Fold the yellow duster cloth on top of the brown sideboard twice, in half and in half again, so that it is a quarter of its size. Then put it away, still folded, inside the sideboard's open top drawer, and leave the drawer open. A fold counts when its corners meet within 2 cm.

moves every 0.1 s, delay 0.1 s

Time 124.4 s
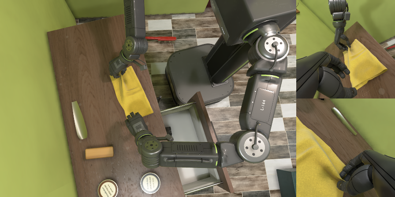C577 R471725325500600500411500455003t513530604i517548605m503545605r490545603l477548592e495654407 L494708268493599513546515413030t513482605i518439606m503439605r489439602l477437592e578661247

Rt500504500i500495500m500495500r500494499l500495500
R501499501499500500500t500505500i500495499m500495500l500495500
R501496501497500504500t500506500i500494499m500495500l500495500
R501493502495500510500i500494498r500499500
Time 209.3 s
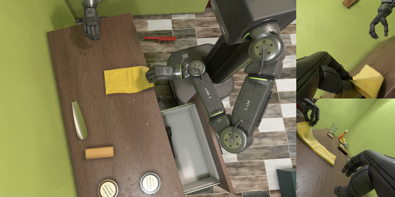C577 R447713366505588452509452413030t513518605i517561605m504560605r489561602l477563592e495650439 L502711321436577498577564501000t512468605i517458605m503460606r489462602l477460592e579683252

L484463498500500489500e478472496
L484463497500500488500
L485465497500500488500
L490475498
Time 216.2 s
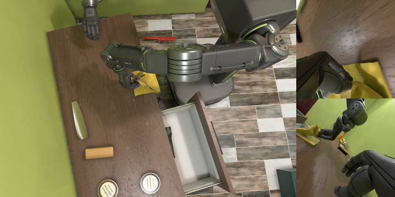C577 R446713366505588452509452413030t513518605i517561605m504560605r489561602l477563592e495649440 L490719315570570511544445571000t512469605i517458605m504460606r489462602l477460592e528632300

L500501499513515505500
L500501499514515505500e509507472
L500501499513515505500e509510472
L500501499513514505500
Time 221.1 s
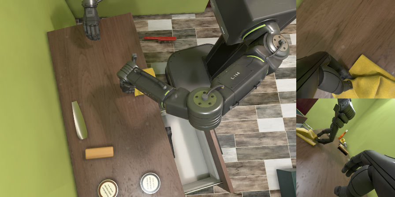C577 R447713366505588452509452413030t513518605i517561605m504560605r489561602l477563592e495649440 L489723313552585509585448503002t512469605i518455606m503453606r489455602l477453592e542641271

L505499499497498511500t500501500i500497500m500499500r500497500l500497500e509501490
L504498498497498511500t500507500i500495499m500494500r500492500l500493500
L503498499497498511500t500503500i500499500m500498500r500497500l500496500
L503499498497498510500t500508500i500494500m500493500r500492500l500493500
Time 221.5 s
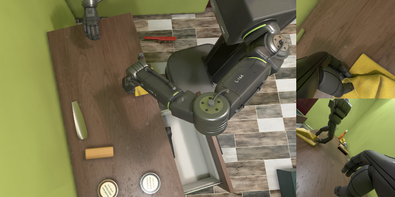C577 R447713366505588452509452413030t513518605i517561605m504560605r489561602l477563592e495649439 L490723313538592506592462508013t512473604i518448605m503448605r489447602l477446592e546639267

L502499499497498510500t500502500i500498500m500498500r500498500l500498500e505502495
L500499499497498508500t500506500i500494500m500493500r500494500l500493500
L499499499498498507500t500510500i500490500m500490500r500490500l500489500
L499499500t500512500i500489500m500489500r500490500l501489500
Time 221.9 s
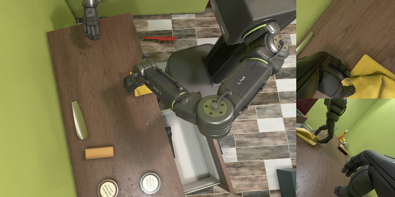C577 R447713366505588452509452413030t513518605i517561605m504560605r489561602l477563592e495649439 L489723312529596504595471511023t512478604i518443605m503442606r489442602l476441592e547640265

Li500492500r500492500l501493500
hold
hold
hold
L503495498499501508500t501502500i500498500m500498500r500498500l500498500
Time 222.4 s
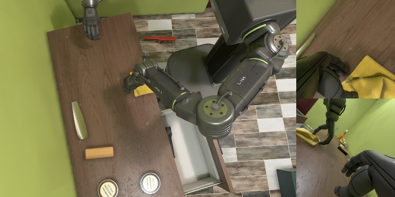C577 R447713366505588452509452413030t513518605i517561605m504560605r489561602l477563592e495649439 L489723312526596504596473512043t512489604i518433605m503433606r489432602l477431592e548640265

L505492496497503515500
L508490495497504521500t500504500i500495500m500495500r500496500l500497500
L511492496498504522500t500502500i500498500m500498500r500498500
L513494498498504523500t500504500i500496500m500496500r500496500l500498500
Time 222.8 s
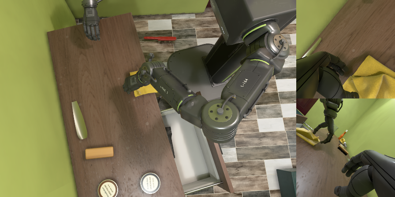C577 R447713366505588452509452413030t513518605i517561605m504560605r489561602l477563592e495649439 L490721311509600500599491509049t513491604i518429605m503430606r489429602l477428592e554641260

L514497500499504523500i500498500l500498500
L514499502499504522500l500498500
L513502503500504520500
L510504504500503515500l500499500
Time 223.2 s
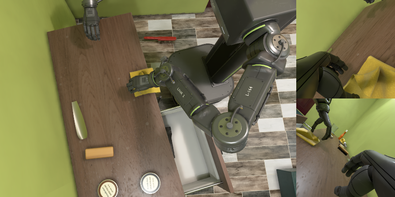C577 R447713366505588452509452413030t513518605i517561605m504560605r489561602l477563592e495649439 L493719311484599499599516505055t513494604i518427605m503427606r489426602l477425592e560647255

L506505505500502509500
L500504507e494506503
L496502509e488502507
L492500510e485499509
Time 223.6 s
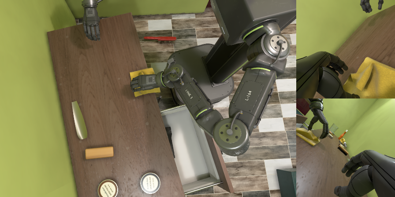C577 R447713366505588452509452413030t513518605i517561605m504560605r489561602l477563592e495649439 L494721313471596499596529502055t513495604i518427605m503427606r489426602l477425592e562653253

L490497512e484497509
L487495513e483497510
L486493514e482497512
L484495513e481498514
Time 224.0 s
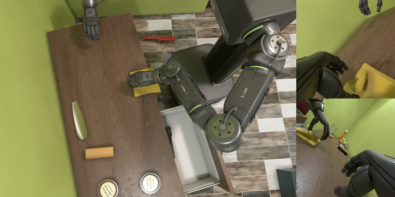C577 R447712366505588452509452413030t513518605i517561605m504560605r489561602l477563592e495649439 L491720316471596499596529502055t513495604i518427605m503427606r489426602l477425592e558652256

L484495512e483498513
L488496508e488497509
L495497504500500501500
hold
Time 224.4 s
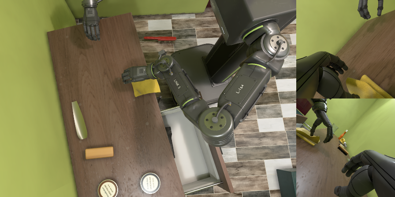C577 R447713366505588452509452413030t513518605i517561605m504560605r489561602l477563592e495649439 L485719320471596499596529502055t513495604i518427605m503427606r489426602l477425592e552651260

hold
hold
hold
L496503499
L491505499
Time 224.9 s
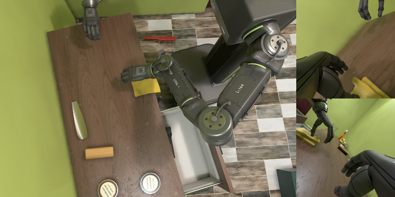C577 R447713366505588452509452413030t513518605i517561605m504560605r489561602l477563592e495649439 L485719321470595499595530502055t513495604i518427605m503427606r489426602l477425592e551651260

L487506501
L486505504
L487504507
L489502509
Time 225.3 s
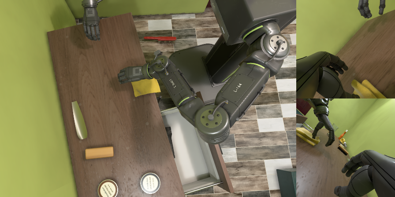C577 R447713366505588452509452413030t513518605i517561605m504560605r489561602l477563592e495649439 L480721321470596499596530502055t513495604i518427605m503427606r489426602l477425592e548653263

L491501510
L492501510
L494501508
L496502506e492499508
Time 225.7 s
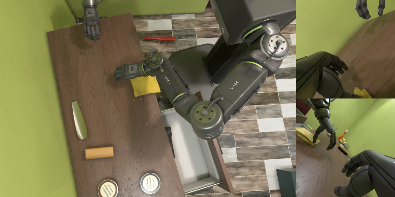C577 R447713366505588452509452413030t513518605i517561605m504560605r489561602l477563592e495649439 L477722324470596499596530502055t513495604i518427605m503427606r489426602l477425592e546653265

Le495499505
L500500502500500500500
L503495500
L505488497
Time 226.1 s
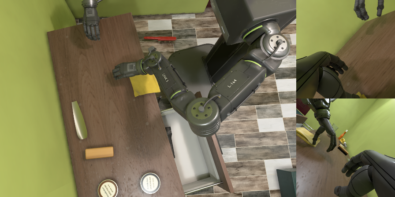C577 R447713366505588452509452413030t513518605i517561605m504560605r489561602l477563592e495649439 L475722326470596499596530502055t513495604i518427605m503427606r489426602l477425592e544653267

L511483490
L518481481
L525487472e530490476
L529494466e536494474
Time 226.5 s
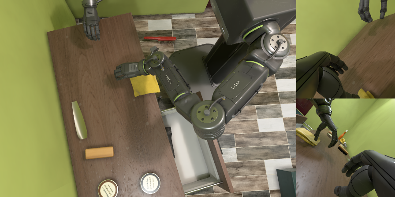C577 R446713366505588452509452413030t513518605i517561605m504560605r489561602l477563592e495649439 L479718323470596499596530502055t513495604i518427605m503427606r489426602l477425592e548650263

L527503465
L523507468
L514507479
L507504490
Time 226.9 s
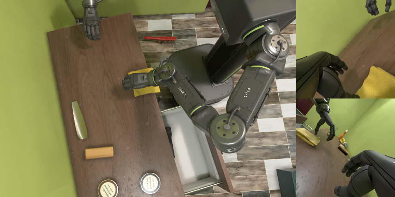C577 R447712366505588452509452413030t513518605i517561605m504560605r489561602l477563592e495650439 L488717311470595499595530502055t513495604i518427605m503427606r489426602l477425592e561650254

hold
hold
hold
L499504496
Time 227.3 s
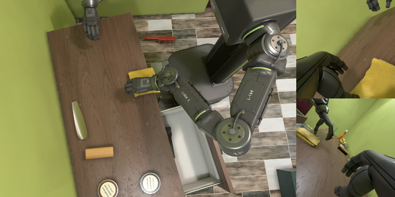C577 R447713366505588452509452413030t513518605i517561605m504560605r489561602l477563592e495650439 L489718308471596499596529502055t513495604i518427605m503427606r489426602l477425592e564650252

L496508492
L493509489
L492507489
L491504489
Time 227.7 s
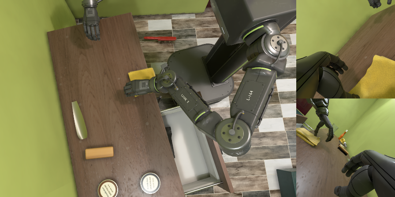C577 R447713366505588452509452413030t513518605i517561605m504560605r489561602l477563592e495650439 L487721305471596499596529502055t513495604i518427605m503427606r489426602l477425592e564652252

L492503490
L492502491e501505499
L493501493e500506500
L494501494e500505500
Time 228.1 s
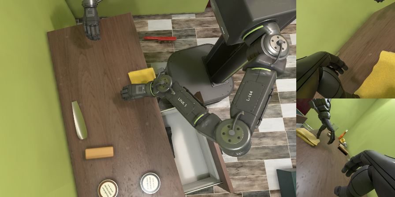C577 R447713366505588452509452413030t513518605i517561605m504560605r489561602l477563592e495649439 L484722302471596499596529502055t513495604i518427605m503427606r489426602l477425592e565653252

L495500496
L498500498
hold
L501495500
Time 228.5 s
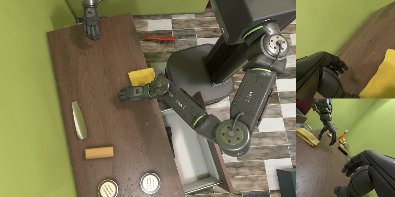C577 R447713366505588452509452413030t513518605i517561605m504560605r489561602l477563592e495649439 L482723300471596499596529502055t513495604i518427605m503427606r489426602l477425592e565654252

L501490502
L504482508
L508478515
L513478523
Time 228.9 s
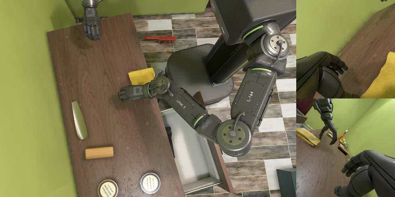C577 R447713366505588452509452413030t513518605i517561605m504560605r489561602l477563592e495649439 L483720301471596499596529502055t513495604i518427605m503427606r489426602l477425592e565652252

L517484527
L514490521
hold
hold
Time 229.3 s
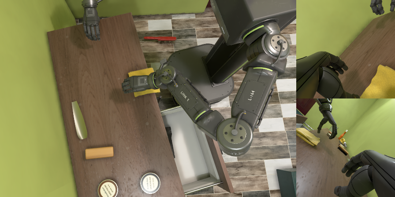C577 R447713366505588452509452413030t513518605i517561605m504560605r489561602l477563592e495650439 L487714309470596499595530502055t513495604i518427605m503427606r489426602l477425592e564650252

hold
hold
L498508490e503501498
L496517480e507505496
L495521476
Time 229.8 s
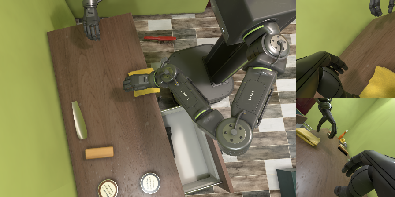C577 R447713366505588452509452413030t513518605i517561605m504560605r489561602l477563592e495649439 L487715308470596499596530502055t513495604i518427605m503427606r489426602l477425592e565651252

L496519480
L497514487
L497510493
L498505498
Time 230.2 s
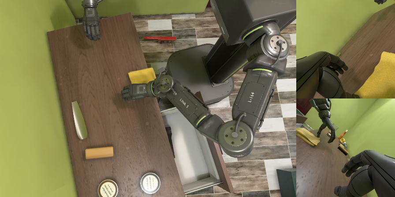C577 R447713366505588452509452413030t513518605i517561605m504560605r489561602l477563592e495650439 L485721302471596499596529502055t513495604i518427605m503427606r489426602l477425592e566654251

hold
L501500500
hold
hold
hold
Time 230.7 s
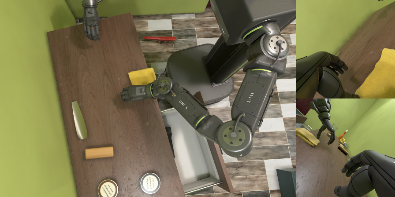C577 R447713366505588452509452413030t513518605i517561605m504560605r489561602l477563592e495650439 L485722301471596499596529502055t513495604i518427605m503427606r489426602l477425592e566654251

L501500501
L500501501
L500502501
L500502500
L500502500
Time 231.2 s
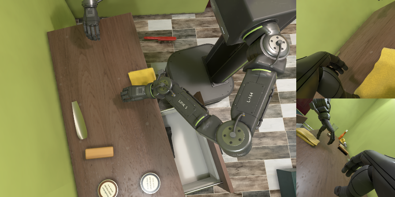C577 R447713366505588452509452413030t513518605i517561605m504560605r489561602l477563592e495650439 L485723301471596499596529502055t513495604i518427605m503427606r489426602l477425592e566654251

L500502500
hold
hold
hold
L502494500
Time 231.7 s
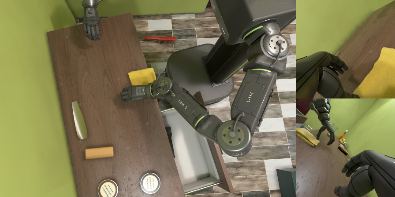C577 R447713366505588452509452413030t513518605i517561605m504560605r489561602l477563592e495650439 L485723301471596499596529502055t513495604i518427605m503427606r489426602l477425592e566655251

L503489501
L504482506
L505478512
L511478522
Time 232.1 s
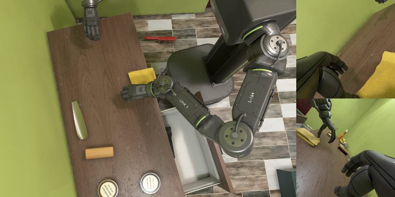C577 R447713366505588452509452413030t513518605i517561605m504560605r489561602l477563592e495650439 L486718303471596499596529502055t513495604i518427605m503427606r489426602l477425592e567653251

L517482528e491492505
L515489523
hold
hold
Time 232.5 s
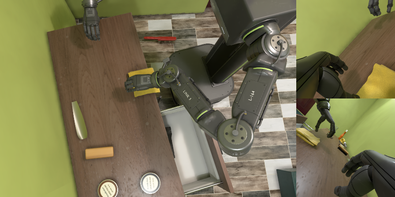C577 R447713366505588452509452413030t513518605i517561605m504560605r489561602l477563592e495650439 L490714310470595499595530502055t513495604i518427605m503427606r489426602l477425592e565651252

hold
L510501516500499497500t500502500i500497500m500497500r500498500l500498499
L519503529501497495500t500503500i500496500r500497500l500497499
L529507528501496493500t500503500m500497500
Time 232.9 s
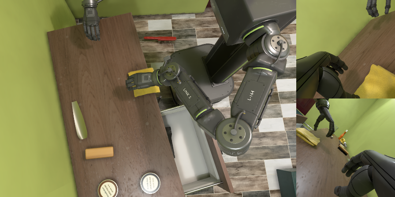C577 R447713366505588452509452413030t513518605i517561605m504560605r489561602l477563592e495650439 L493714315473596499596527504059t513496604i518425606m503425606r489425602l477423591e561651254

L534511516500496493500e492504504
L535515505500497496500e501507499
L532517502500497502500
L525517501499496508500
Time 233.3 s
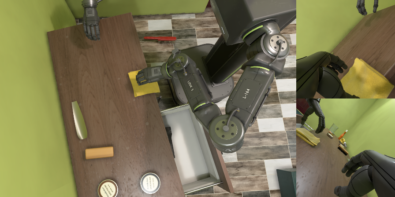C577 R447713366505588452509452413030t513518605i517561605m504560605r489561602l477563592e495650439 L504719319477597498597523508062t513498604i518423606m503423606r489423602l477422591e560654254

L518517504499496513500e512552498
L512514509500498514500e531579497
L507511508500498513500e550595501
L505509497498496511500e559586507
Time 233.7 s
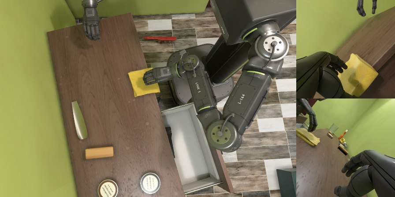C577 R446713366505588452509452413030t513518605i517561605m504560605r489561602l477563592e495650439 L509724322463593497592537511062t513498604i518423605m503423606r489423602l477422591e568677254

L504509490497494510500e547557508
L504509491497495510500e529532507
L502509497497495513500e519525509
L501510500497495517500e517528513
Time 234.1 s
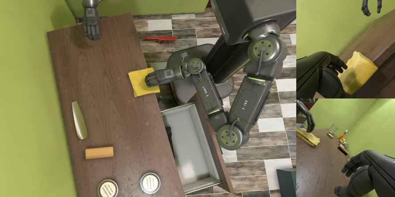C577 R447713366505588452509452413030t513518605i517561605m504560605r489561602l477563592e495650439 L510726319454589492587546515062t513498604i518423605m503423606r489423602l477422591e580691256

L499510500496494520500e517529516
L496508499495494521500e513527517
L491505499496495518500e509523516
L487501498497496514500e507519514
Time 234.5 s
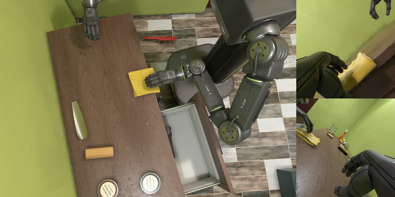C577 R447712366505588452509452413030t513518605i517561605m504560605r489561602l477563592e495650439 L508729318436575484573566518062t513498604i518423605m503423606r489423602l477422591e586701261

L489495497498497508500e507514511
L494488498e508510507
L499483499e509507505
L501480500e509506504
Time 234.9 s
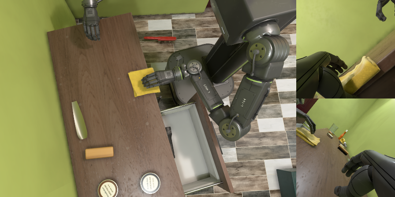C577 R447713366505588452509452413030t513518605i517561605m504560605r489561602l477563592e495650439 L504726318430569481566573518062t513498604i518423605m503423606r489423602l477422591e589707265

L500481500e507504504
L498482500500500500500e503503503
L496484499500500499500e500502502
L495487498e498503502
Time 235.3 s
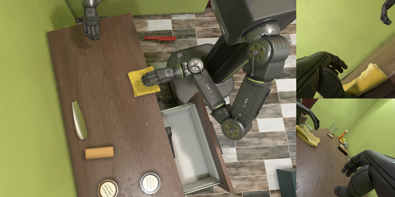C577 R447713366505588452509452413030t513518605i517561605m504560605r489561602l477563592e495650439 L504720318430569481566573518062t513498604i518423605m503423606r489423602l477422591e591708266

L496491499e499502502
L499495499500500500500
hold
L501499500
